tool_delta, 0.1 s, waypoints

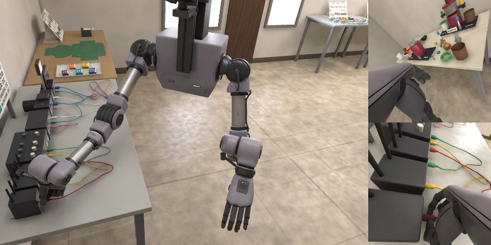R -491 866 641, -21 89 -40, 4 42 91, 0, tips 15 35 108, 22 56 109, 5 45 63, -12 43 56, -28 41 50. L 200 721 528, 0 100 0, 32 0 95, 96, tips 15 12 123, 26 -106 124, 5 -106 125, -16 -106 122, -40 -102 103. Base. Camera 897, 4 57 82, 100 -6 0

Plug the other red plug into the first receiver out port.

R508494501501501500500t506517490i499483488m500500500r500500500l500499501 L501498500500500500500t500500500i500500500m500500500l500500500 B500500500
